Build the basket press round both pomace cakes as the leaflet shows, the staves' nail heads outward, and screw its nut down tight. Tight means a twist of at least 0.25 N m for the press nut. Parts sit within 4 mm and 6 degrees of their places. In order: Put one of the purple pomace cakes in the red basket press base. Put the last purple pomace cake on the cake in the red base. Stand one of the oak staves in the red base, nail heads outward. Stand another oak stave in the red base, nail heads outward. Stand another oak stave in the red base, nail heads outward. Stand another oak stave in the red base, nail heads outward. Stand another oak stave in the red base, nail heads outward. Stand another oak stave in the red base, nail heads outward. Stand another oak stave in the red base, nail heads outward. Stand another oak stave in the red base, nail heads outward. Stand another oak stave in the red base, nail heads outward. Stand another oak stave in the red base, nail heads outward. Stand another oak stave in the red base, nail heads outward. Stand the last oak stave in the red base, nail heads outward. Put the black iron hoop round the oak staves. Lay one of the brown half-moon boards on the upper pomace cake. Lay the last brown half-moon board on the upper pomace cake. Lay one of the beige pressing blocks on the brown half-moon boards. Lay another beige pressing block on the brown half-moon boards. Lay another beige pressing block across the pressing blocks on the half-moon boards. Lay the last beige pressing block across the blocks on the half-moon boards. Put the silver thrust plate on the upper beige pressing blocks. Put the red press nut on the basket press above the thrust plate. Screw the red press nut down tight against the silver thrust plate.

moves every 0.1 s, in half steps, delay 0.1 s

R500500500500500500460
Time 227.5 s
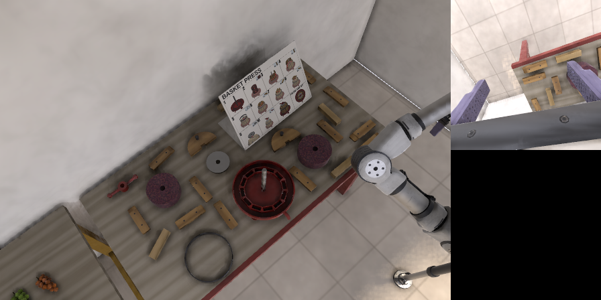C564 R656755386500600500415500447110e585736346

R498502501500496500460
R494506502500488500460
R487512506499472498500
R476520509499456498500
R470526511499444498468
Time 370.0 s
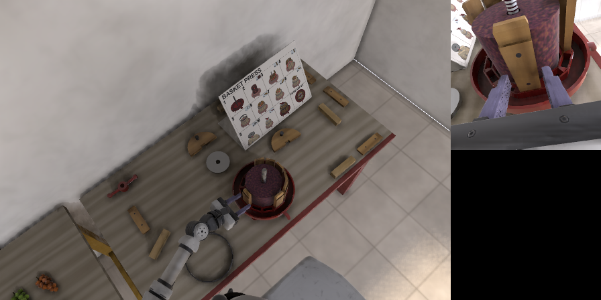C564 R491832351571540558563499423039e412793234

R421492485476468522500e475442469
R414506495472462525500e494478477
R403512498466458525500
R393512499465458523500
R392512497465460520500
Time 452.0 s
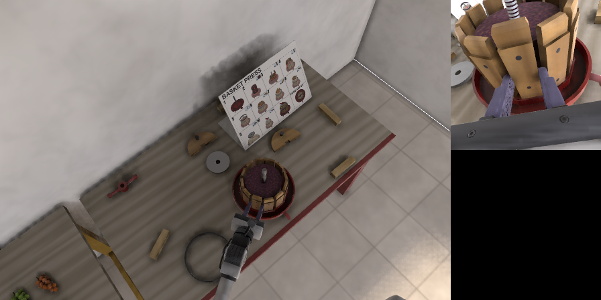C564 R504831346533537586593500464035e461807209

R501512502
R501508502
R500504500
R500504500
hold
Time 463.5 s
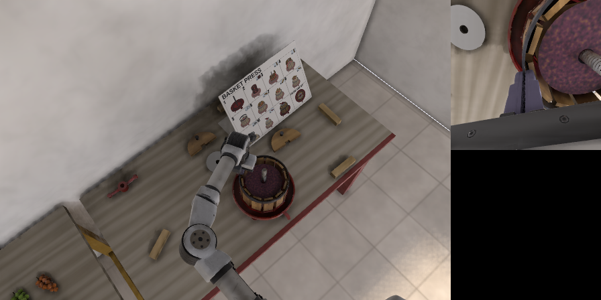C564 R491814374500600499594499466002e464736291

hold
R500502500
hold
R500498500
R500486500
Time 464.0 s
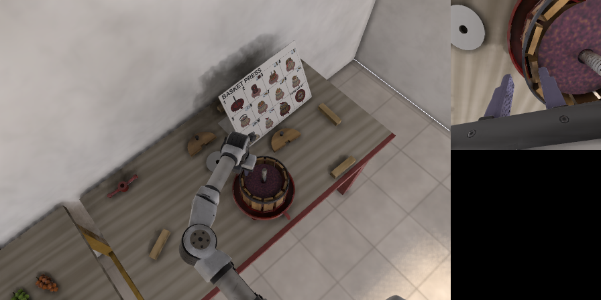C564 R491814374501600498594499466036e464737291

R498474501500502500500
R490462503500510500500
R474464506500520500500
R449492510501530502500
R434520514503534500500
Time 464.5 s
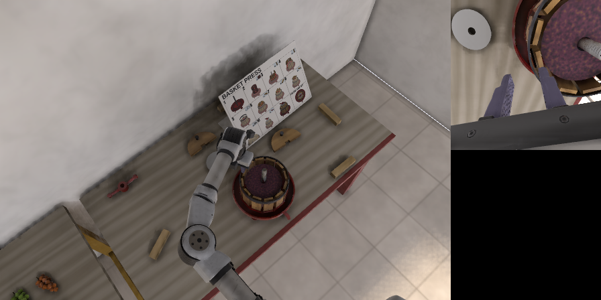C564 R485807375500600499588499453036e464734290

R437530515502532499500
R453524512500528500500
R472514507500520500500
R485508504501512502500
hold
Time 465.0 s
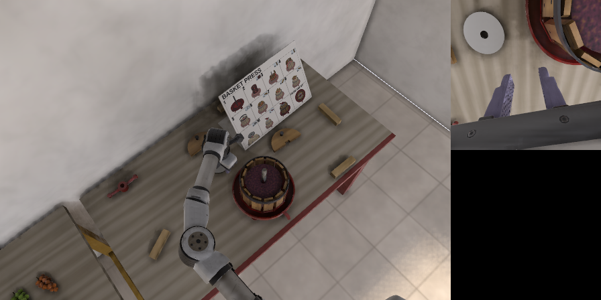C564 R474813378501600499576499434036e463739290

hold
R500500500
B504499500
B513496500
B526493500
R500504503499500498500 B539489501
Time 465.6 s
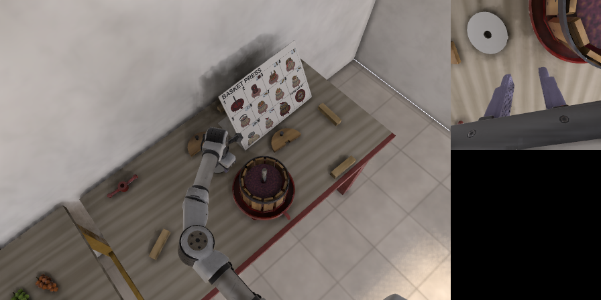C564 R472812382500600500575500434036e461739295

B549486501
B556484501
R498502501 B559484500
B559484500
B556484501
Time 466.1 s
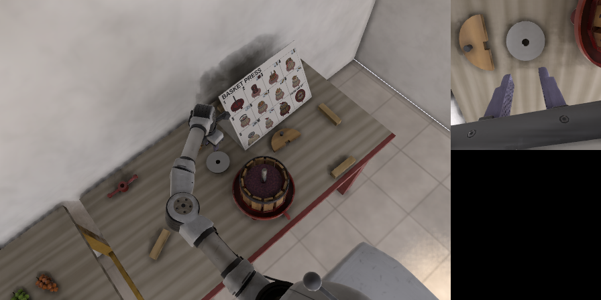C564 R459813409501600499575499434036e448739324

B550486501
R502498499 B541489501
B530492500
B517495500
hold
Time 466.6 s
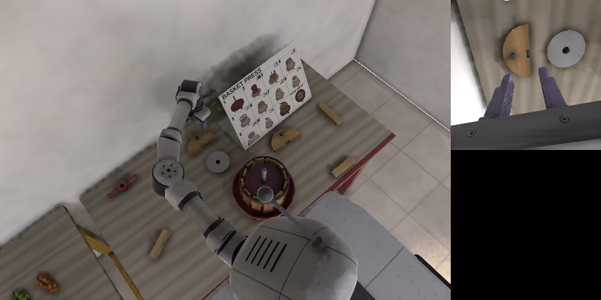C564 R449813430501600499576499435036e439739343

hold
hold
hold
hold
hold
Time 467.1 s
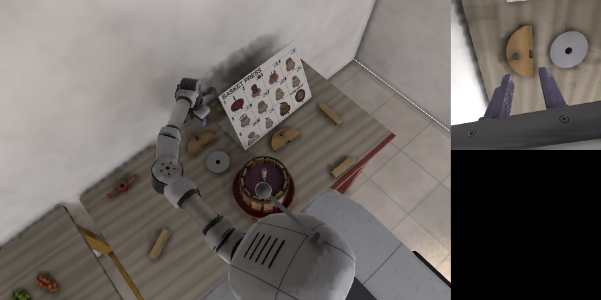C564 R449813430501600500576499435036e439739342

hold
R494510499500504500504
R486524501500508500500
R470540501500514500500
R459554500500518500500
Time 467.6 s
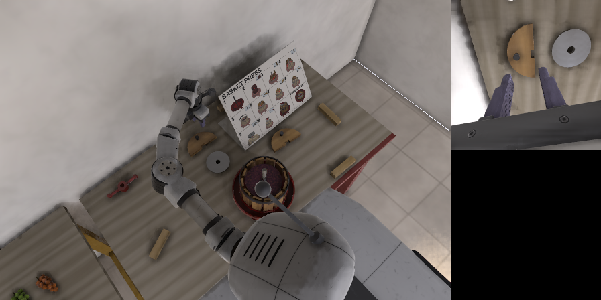C564 R447816431501600500573499431037e439742343

R466572499501516502500
R482584499503510500500
R494578499500506500500
R497564500
R498542501
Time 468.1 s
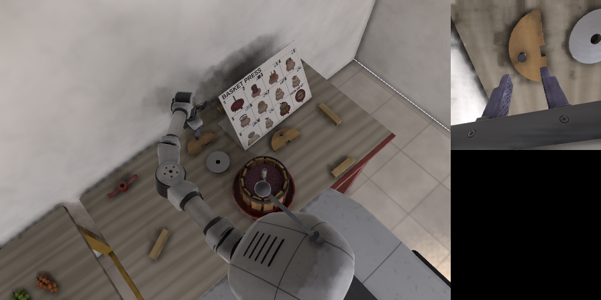C564 R441836431501600499565499424040e441754344

R498524501
R500512500
hold
hold
hold
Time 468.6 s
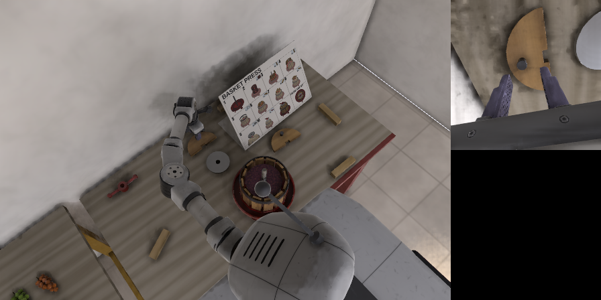C564 R441841431500600500565500424040e442756344

R498502501
R498508504502502499500
R501520507
R502526509
R502530509
R501532507
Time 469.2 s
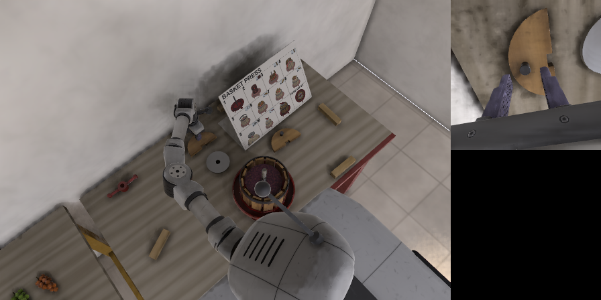C564 R441846433501600500564499423040e445760346

R498528504501502502500
R500524503
R498516501500500500500
R500510500
R500504500
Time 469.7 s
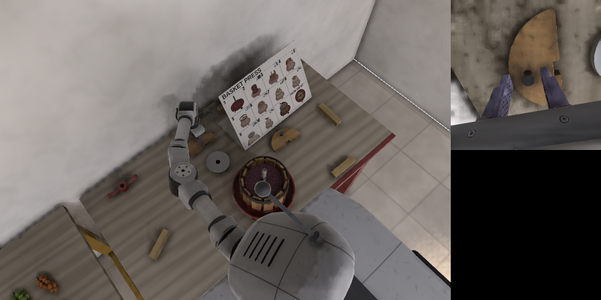C564 R441851433501600500564500423040e447763348

hold
hold
R500500500500500500460
hold
hold
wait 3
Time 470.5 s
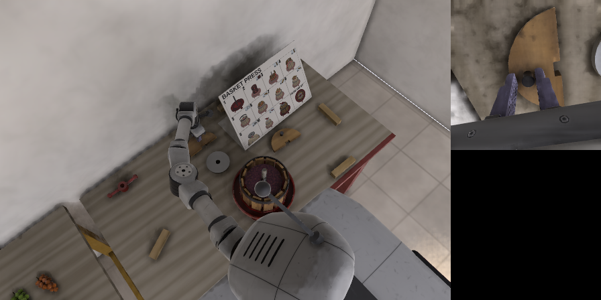C564 R441852433501600500564500423019e447764348

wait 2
R500498500
R500484497
R501466494
R501434489
R501406482
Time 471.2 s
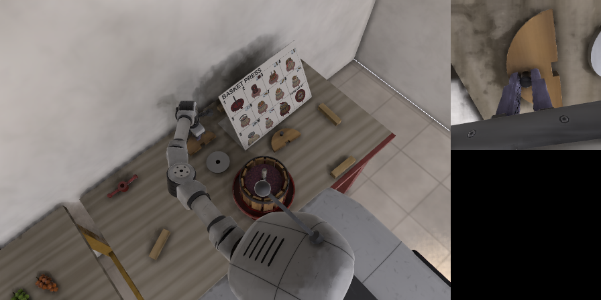C564 R441847432501600500564500423016e443758345

R502388470
R505382462
R512380454
R518384449
R528396439
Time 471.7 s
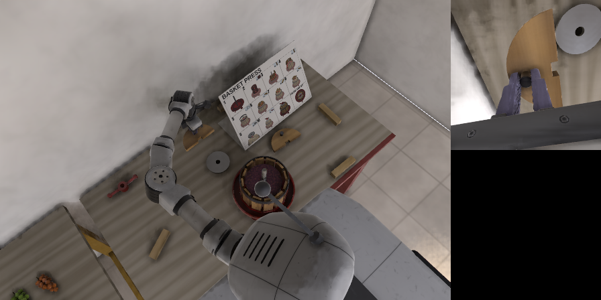C564 R442816423500600501564501423016e431738333

R537412429
R555434419
R573456412
R586480415
R596498422
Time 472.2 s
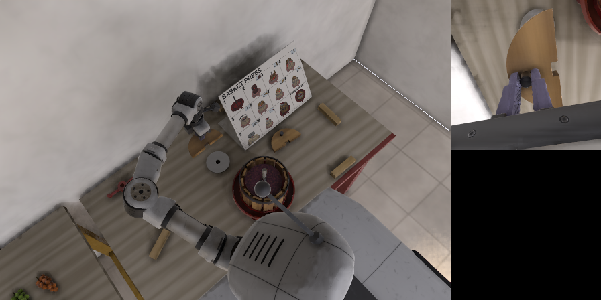C564 R457798402500600501564501423016e425724317

R606504430
R613506437
R620508452
R622512466
R605518471
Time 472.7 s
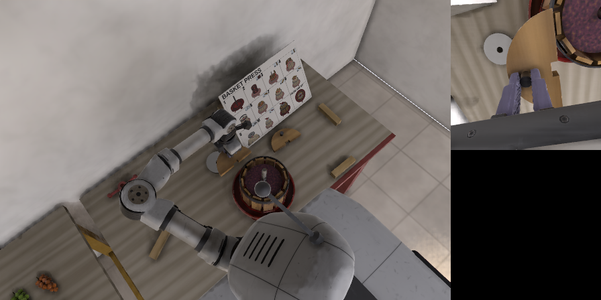C564 R483800386500600501564501423016e427720319

R581522470
R553516473
R531508480
R516504487
R507502492
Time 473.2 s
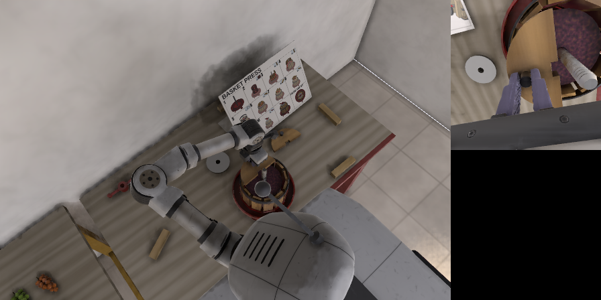C564 R503804379501600501564500423016e433720329

hold
hold
R500500500
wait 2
R502500499
R505502496
R507506492
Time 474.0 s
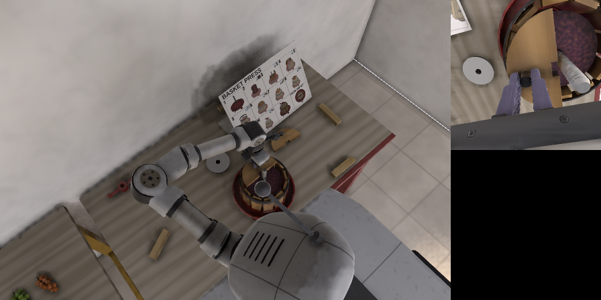C564 R503804378501600500564500423016e433720329

R507508492501502502500
R506506495
R503504497
R502506499
R502506499
